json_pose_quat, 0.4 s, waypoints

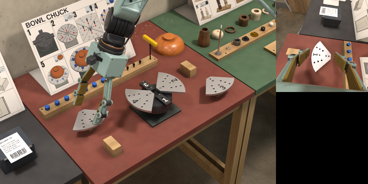R 615 598 84, -7 46 -88, 99 16 0, 114. Camera -531 977 1192, 67 -34 -65, -47 -88 -3
{"arm": {"position": [0.615, 0.598, 0.084], "rotation": [0.183, -0.628, -0.740, -0.156], "gripper": 0.114}}

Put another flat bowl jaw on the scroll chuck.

{"arm": {"position": [0.613, 0.598, 0.069]}}
